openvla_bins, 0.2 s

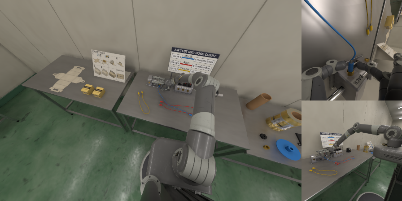R 91 -154 1113, -73 19 65, -63 -53 -56, 26, tips 0 -26 158, 30 120 161, 0 23 160, -30 122 159. Base. Camera 889, 0 -56 -83

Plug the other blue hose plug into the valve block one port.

132 130 117 127 132 129 44 128 128 128 128 129 127 128 128 128 128 128 128 128 128 128
